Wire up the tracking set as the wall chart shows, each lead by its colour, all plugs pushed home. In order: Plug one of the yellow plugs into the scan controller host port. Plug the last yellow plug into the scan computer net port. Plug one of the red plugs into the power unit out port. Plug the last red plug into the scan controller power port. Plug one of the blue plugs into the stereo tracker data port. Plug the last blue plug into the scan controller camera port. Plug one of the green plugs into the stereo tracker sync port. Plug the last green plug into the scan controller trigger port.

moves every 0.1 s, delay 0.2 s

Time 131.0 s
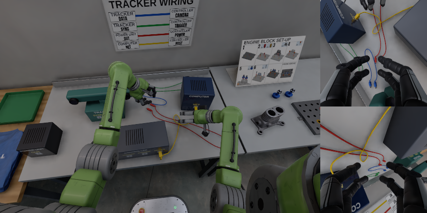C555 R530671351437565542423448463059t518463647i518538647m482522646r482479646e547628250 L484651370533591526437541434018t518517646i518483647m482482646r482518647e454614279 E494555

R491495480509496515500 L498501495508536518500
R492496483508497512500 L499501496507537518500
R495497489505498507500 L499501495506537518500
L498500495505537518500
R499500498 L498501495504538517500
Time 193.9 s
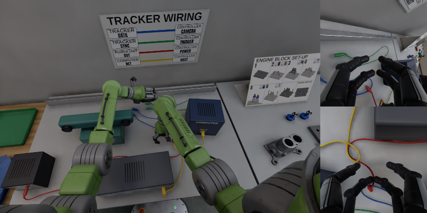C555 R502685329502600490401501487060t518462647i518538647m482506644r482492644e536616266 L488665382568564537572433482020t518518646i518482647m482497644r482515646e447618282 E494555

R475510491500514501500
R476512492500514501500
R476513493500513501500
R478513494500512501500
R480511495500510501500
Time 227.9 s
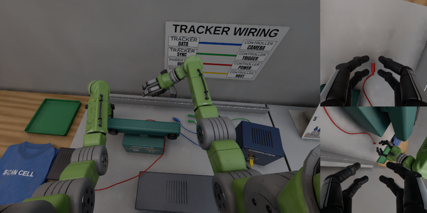C555 R483646375423564499445433449060t518462647i518538647m482521646r482479647e540606298 L425687359490599499491500600020t518518646i518482647m482482646r482518646e442626283 E494555

L501509497
L501519497500499500500
L501522497
L500516499
L500512498
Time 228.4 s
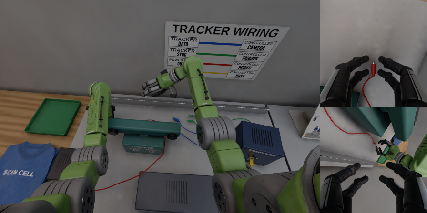C555 R483646375423564499445433449060t518462647i518538647m482521646r482479647e540606298 L425692359490599499490500599020t518518646i518482647m482482646r482518646e442626283 E494555

L500508499
hold
hold
Lm500500501r500501501
Lm500500502r500501502
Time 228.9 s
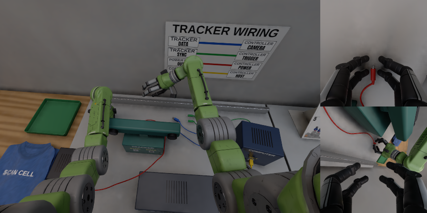C555 R483646375423564499445433449060t518462647i518538647m482521646r482479647e540606298 L425697359490599499490500599020t518518646i518482647m482482646r482517646e441627283 E494555

Lm500508501r500492501
Lm500518493r500482493
Lm500517492r500484492
Lm500510494r500490494
Lm500510496
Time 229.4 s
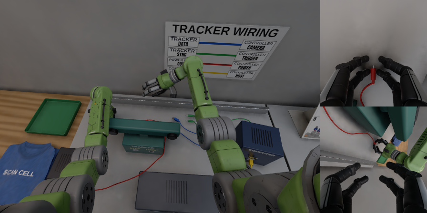C555 R483646375423564499445433449060t518462647i518538647m482521646r482479647e540606299 L425697359490599499490500599020t518518646i518482647m482488646r482512646e441627283 E494555

hold
hold
hold
hold
hold
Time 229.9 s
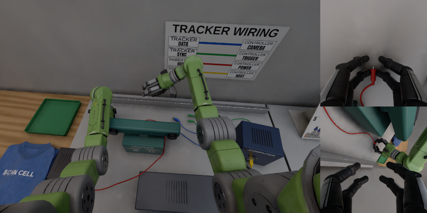C555 R483646375423564499445433449060t518462647i518538647m482521646r482479647e540606298 L425697359490599499490500599020t518518646i518482647m482488645r482512645e442627283 E494555

R495510493501501500500 L500497499
R489521486501501501500 L500493499500499500500
R484532479502502502500 L500487503501494499500
R483534477503503502500 L499483506503487498500
R485532478502503502500 L499482509506476497500
R488525483502502502500 L499484510507466495500
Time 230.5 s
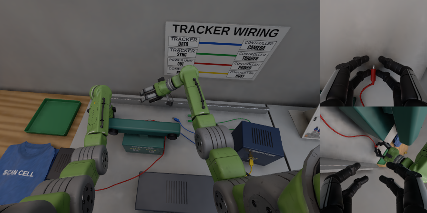C555 R478658368422562503445434449060t518462647i518538647m482521646r482479647e539614290 L425693360491600500481498598020t518518646i518482647m482488645r482512645e441626283 E494555

R493514490501501501500 L499487510508461493500
L499488511507460492500
L500490510506460491500
L502490510506460490500
L503492507505460489500
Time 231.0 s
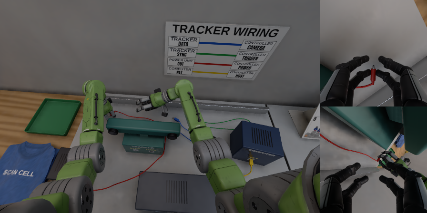C555 R474665364421561505445434449060t518462647i518538647m482521646r482479647e538618285 L425686366500600509425494565020t518518646i518482647m482487645r482512645e439624284 E494555

L504492507504460488500
L505492506503460488500
L506492505502460487500
L507492504502460486500
L507492504501460485500e499504495
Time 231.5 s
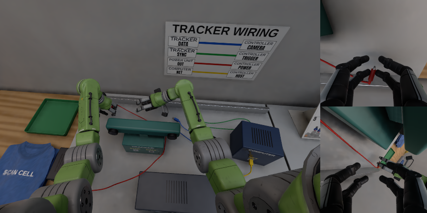C555 R474664364421561505445434449060t518462647i518538647m482521646r482479647e538618285 L427683370510598519401510500020t518518646i518482647m482486646r482511644e437624282 E494555

L507493502500461485500e499505494
L507493502499461484500e499504493
L508492502499461483500
L509492502498461482500
L509492501497462481500
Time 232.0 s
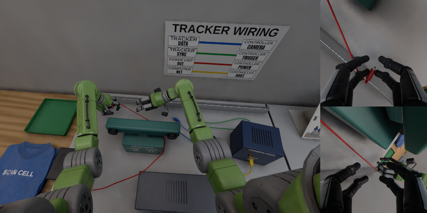C555 R474664364421561505445434449060t518462647i518538647m482521646r482479647e538618285 L432679372520594529429534438020t518518646i518482647m482483647r482509643e437626279 E494555

L509492502497462480500
L509492502496463480500r500491496
L509492502495464479500r500489496
L509493501494464478500
L510494501494465477500
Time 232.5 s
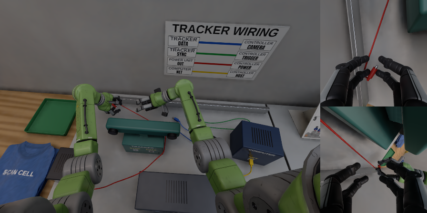C555 R474664365421561505445434449060t518462647i518538647m482521646r482479647e538618286 L438676374529588538495541409020t518518646i518482647m482486646r482512644e438627275 E494555

L512494501493466477500
L512493501492466477500
L513493500491467476500
L513493500491468475500
L513492501490469474500
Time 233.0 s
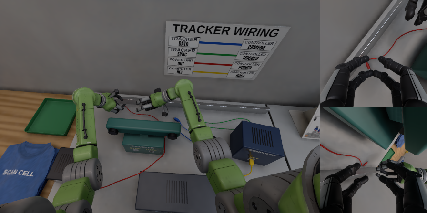C555 R474664365421561505445434449060t518462647i518538647m482521646r482479647e539618285 L444672375537580547561517423020t518518646i518482647m482493644r482505642e439628270 E494555

L514492501489469473500
Re500499502 L514493501489470473500e502505494
L515492501489471473500
L516491501488472472500
L516490502487474472500
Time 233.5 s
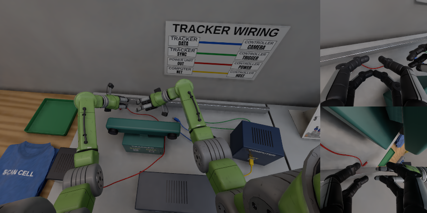C555 R474664365421561505445434449060t518462647i518538647m482521646r482479647e539617285 L451668376545571555589469467020t518518646i518482647m482493644r482505642e441628266 E494555

L515492502489478475500
L513493501491483480500
L508495500495490489500
L503498499498496496500
hold
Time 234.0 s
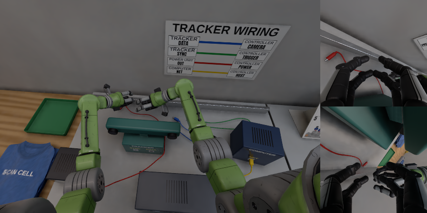C555 R474664365421561505445434449060t518462647i518538647m482521646r482479647e538617286 L458664378550562560575434506020t518518646i518482647m482493644r482505642e442628264 E494555

L500499499
R502499498 L499499499501502501500
R512496495498500499500 L492499498503507508500
R524493492496499498500 L484499497506514516500
R536490489493499497500 L479498497509521523500
R542488486491498496500 L477498497510526527500
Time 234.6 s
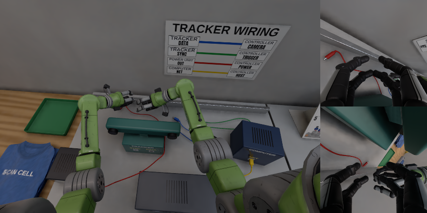C555 R477663363422562504445433450060t518462647i518538647m482521646r482479647e540617284 L456664377549564559579439500020t518518646i518482647m482493644r482505642e441628265 E494555

R546487485490498495500 L477498498510528528500
R546487485489497495500 L479498498509529528500
R546487485489497495500 L481499497508531527500
R544487485489498495500 L482500496508532526500
R538490487492498496500 L483501495507532524500
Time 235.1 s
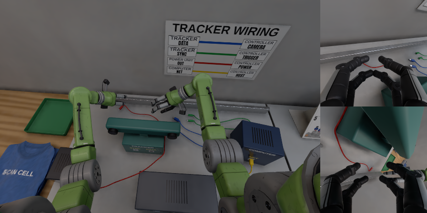C555 R499657357426567492441430459060t518462647i518538647m482521646r482479647e546611284 L444664376542577549586484452020t518518646i518482647m482493644r482505642e438625272 E494555

R529492490494498497500 L485501494506533523500
R517495494 L486502492506534523500
L487503491505535522500
L489504491504536520500
L490504490503536519500
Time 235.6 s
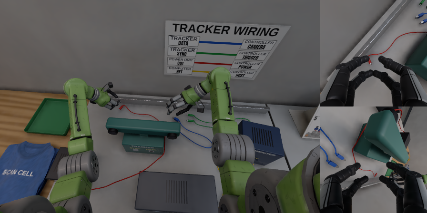C555 R514653352430570484438430465060t518462647i518538647m482521646r482479647e550607285 L435666373532587537543521412020t518518646i518482647m482493644r482505642e436623276 E494555

L490506489502537518500
R500499498 L491506488502538518500
L492507488501538517500
L492507487500538515500
L491507486498539514500
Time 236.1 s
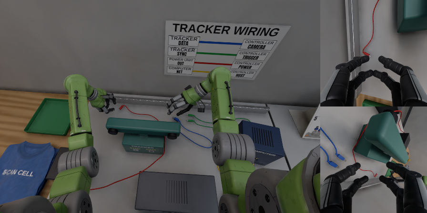C555 R514653352430570483438430465060t518462647i518538647m482521646r482479647e550607285 L430669368522595523473529408020t518518646i518482647m482493644r482505642e436622279 E494555

L491508486498539513500
L491508486497539511500
L491508486496540510500
L491509485495540509500
L490510484494540508500
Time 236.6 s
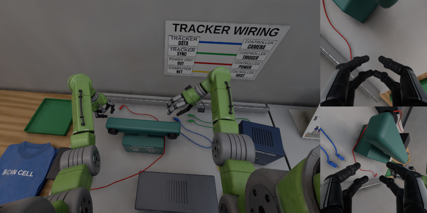C555 R514653352430570483438430465060t518462647i518538647m482521646r482479647e550607285 L425673361511599509416514448020t518518646i518482647m482493644r482505642e436622281 E494555

L489510483494540507500
L489510482493539506500
L489510483493534504500
L491508486494526502500
L494505491496515501500
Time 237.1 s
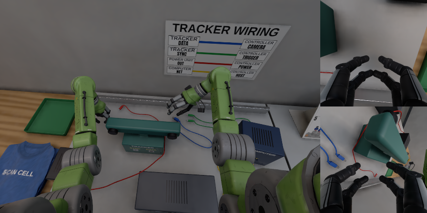C555 R514653352430570483438430465060t518462647i518538647m482521646r482479647e550607285 L419679352499600494401500515020t518518646i518482647m482493644r482505642e437624281 E494555

L498501496499506501500
hold
hold
B501500499
B506504489
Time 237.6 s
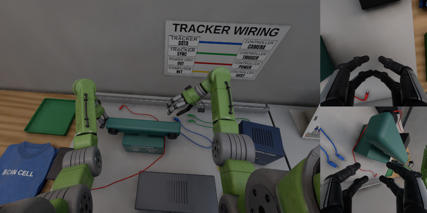C555 R514653352430570483438430465060t518462647i518538647m482521646r482479647e550607285 L417681349496599490406500534020t518518646i518482647m482493644r482505642e437624280 E494555

B515511472
B525519453
B532523442
B533524440
B529521448
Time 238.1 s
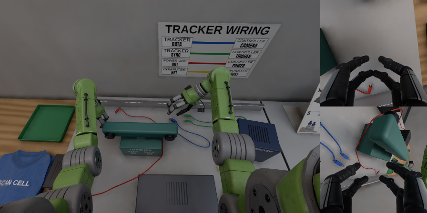C555 R513653353430570483438430465060t518462647i518538647m482521646r482479647e548607288 L416680351496599491406499533020t518518646i518482647m482493644r482505642e435624286 E494555

B520515463
B510507482
hold
hold
hold
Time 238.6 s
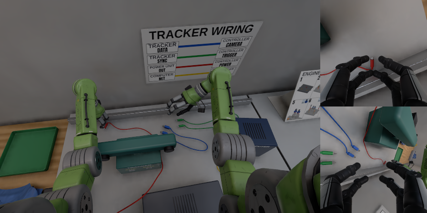C555 R515653350431570483438430466060t518462647i518538647m482521646r482479647e552606282 L418681348496599490406500533020t518518646i518482647m482493644r482505642e439624277 E494555

hold
hold
hold
hold
hold
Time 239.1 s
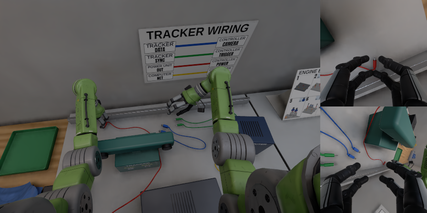C555 R514653352430570483438430465060t518462647i518538647m482521646r482479647e550607286 L417681350496599490406500533020t518518646i518482647m482493644r482505642e437624281 E494555

hold
hold
Lm500489503r500513504
hold
Lr500511504
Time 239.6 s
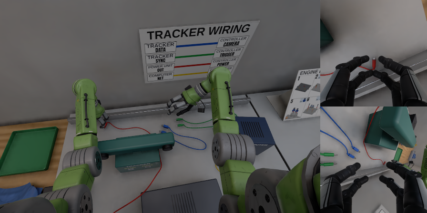C555 R514653352430570483438430465060t518462647i518538647m482521646r482479647e550607286 L417681350496599490406500533020t518518646i518482647m482493644r482506642e437624281 E494555

hold
hold
hold
hold
R500499499
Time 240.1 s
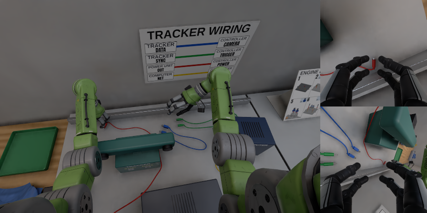C555 R514653352430570483438430465060t518462647i518538647m482521646r482479647e550607285 L417681349496599490406500533020t518518646i518482647m482482646r482518647e437624280 E494555

hold
hold
hold
hold
L500507497
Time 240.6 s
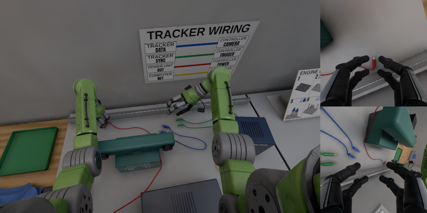C555 R514653352430570483438430465060t518462647i518538647m482521646r482479647e550607285 L417681349496599490406500533020t518518646i518482647m482482646r482518647e437624280 E494555

L499516496
L498520495
L498517496
L499510497
hold
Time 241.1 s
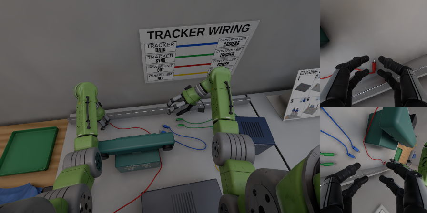C555 R514653352430570483438430465060t518462647i518538647m482521646r482479647e550607285 L416687348496599490406500533020t518518646i518482647m482482646r482518647e437626279 E494555

hold
hold
L500506499500499500500
L500513499
L500515499500499500500
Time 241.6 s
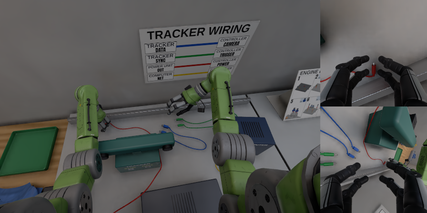C555 R514653352430570483438430465060t518462647i518538647m482521646r482479647e550607285 L416689348496599490406500533020t518518646i518482647m482482646r482518647e437627279 E494555

L500512499
L500508499
L500505498
L501503498
hold
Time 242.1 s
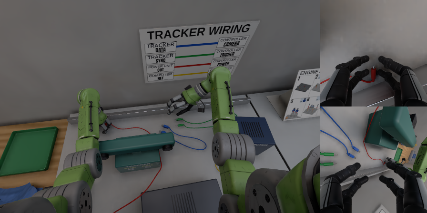C555 R514653352430570483438430465060t518462647i518538647m482521646r482479647e550607285 L416695348496599490405500532020t518518646i518482647m482482646r482518647e437627279 E494555

Lr500501500
hold
Lm500509500r500492500
Lm500517493r500482493
Lr500484493
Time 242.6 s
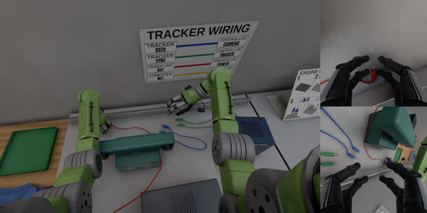C555 R514653352430570483438430465060t518462647i518538647m482521646r482479647e550607285 L416696348496599491405500532020t518518646i518482647m482484646r482517647e437627279 E494555

Lm500509495r500491495
Lr500492497
Lr500493497
hold
hold
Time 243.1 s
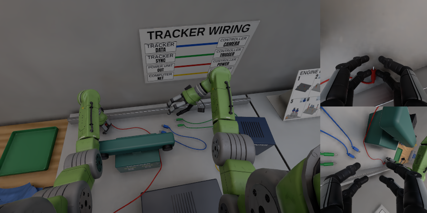C555 R514653352430570483438430465060t518462647i518538647m482521646r482479647e550607285 L416696348496599490405500532020t518518646i518482647m482489644r482512645e437627279 E494555

hold
Lr500493498
hold
hold
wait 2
L499500499
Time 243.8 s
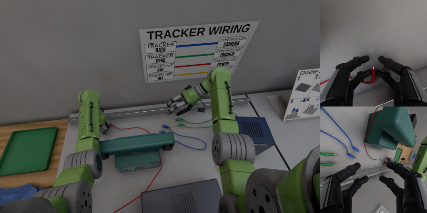C555 R514653352430570483438430465060t518462647i518538647m482521646r482479647e550607285 L416696348496599490405500532020t518518646i518482647m482489644r482512645e437627279 E494555

hold
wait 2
R491513498 L500496499
R483526497 L501492499500498500500
R479533496 L507486501502492499500
R481528497 L515482502503483498500
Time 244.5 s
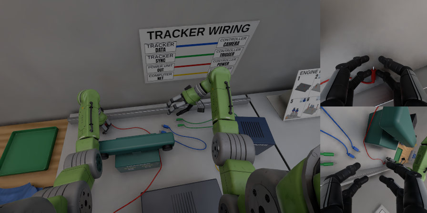C555 R512657352430570483438430465060t518462647i518538647m482521646r482479647e549609285 L416695348496599490405500532020t518518646i518482647m482489644r482513645e437627279 E494555

R488518497 L522482503504472497500
R496506498 L526485504505463496500
L527489504504459494500
L528491504503458493500
L526492504502458492500
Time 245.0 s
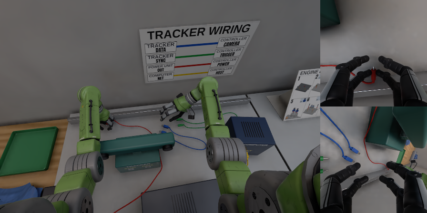C555 R505666351430570483438430465060t518462647i518538647m482521646r482479647e547613284 L426688350504600497401503488020t518518646i518482647m482489644r482513645e440627275 E494555

L525493504501458491500
L524494504500458490500
L524494503500459489500
L523494503499459488500
L523494503497459488500e503503493
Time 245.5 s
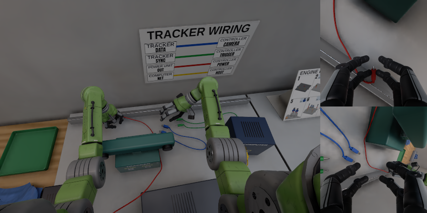C555 R505666351430570483438430465060t518462647i518538647m482521646r482479647e547613284 L439684353517598507436516425020t518518646i518482647m482489644r482513645e442627271 E494555

L522493503496460487500e503503494
L522493503495460486500e503503493
L522494503494460485500
L522495503493461484500
L522495503492462483500
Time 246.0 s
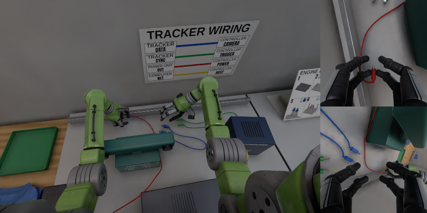C555 R505666351430570483438430465060t518462647i518538647m482521646r482479647e547613285 L451681355529594518506517402020t518518646i518482647m482489644r482513645e443628267 E494555

L522494503491462483500
L523493503490463482500
L524494503490464481500
L524494503489464480500
L524494503487465479500
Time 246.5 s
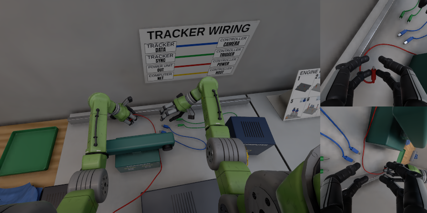C555 R505666351430570483438430465060t518462647i518538647m482521646r482479647e547613285 L463678358541587528568491427020t518518646i518482647m482489644r482513645e445628263 E494555

L526493504486466478500
L527493504486466478500
L529493504485467478500
L530492504485469477500
L528492505486474479500
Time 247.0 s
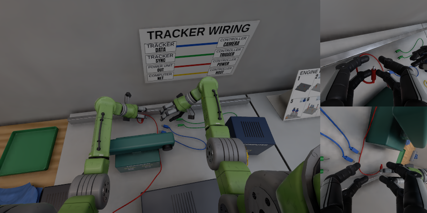C555 R505666351430570483438430465060t518462647i518538647m482521646r482479647e547613285 L477675361552577537585450484020t518518646i518482647m482489644r482513645e447628260 E494555

L524493504489480484500
L515495502494489491500
L505498500498496496500
hold
hold
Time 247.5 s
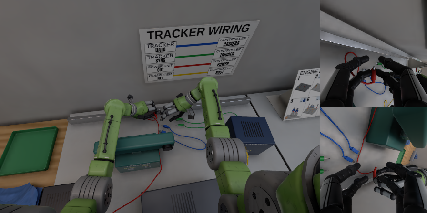C555 R505666351430570483438430465060t518462647i518538647m482521646r482479647e547613285 L488672363558570542567430523020t518518646i518482647m482489644r482513645e449627259 E494555

hold
hold
R499499499
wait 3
R492506498500499500500
R485513496501498500500
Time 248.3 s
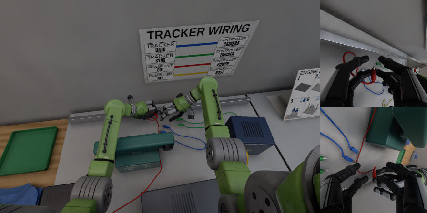C555 R505666351430570483438430465060t518462647i518538647m482521646r482479647e547613285 L488672363558569542567429523020t518518646i518482647m482489644r482513645e449627259 E494555

R482516495
R485514496
R488510496
R491508497
R495504498
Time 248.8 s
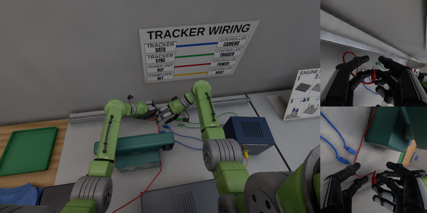C555 R498673350431570482439430464060t518462647i518538647m482521646r482479647e544616284 L488672363558569542567429523020t518518646i518482647m482489644r482513645e449627259 E494555

R498501498
R500499499500500500500
hold
hold
Rm500491500r500510500
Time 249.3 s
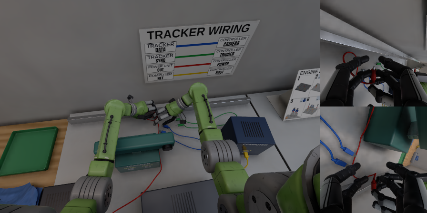C555 R496674349431570482439430464060t518462647i518538647m482521646r482479647e544617285 L488672363558569542567429523020t518518646i518482647m482489644r482513645e449627259 E494555

Rm500484495r500517495
Rm500483494r500517494
Rm500484493r500516493
Rm500484493r500516492
Rm500484492r500517491
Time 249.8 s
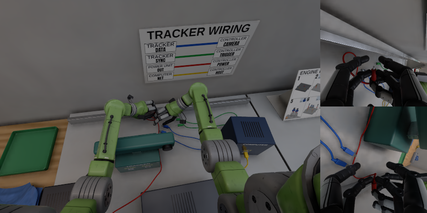C555 R496674349431570482439430464060t518462647i518538647m482510644r482491644e544617284 L488672363558569542567429523020t518518646i518482647m482489644r482513645e449627259 E494555

Rr500516491
hold
hold
Lm500500499r500501499
Lm500492499r500509500
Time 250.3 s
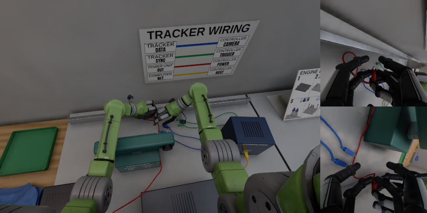C555 R496674349431570482439430464060t518462647i518538647m482509643r482492643e544617284 L488672363558569542567429523020t518518646i518482647m482489644r482513645e449627259 E494555

Lm500492498r500510499
Lm500491499r500510500
Lm500496502r500501501
Lm500499503r500497501
Lm500502503r500495501
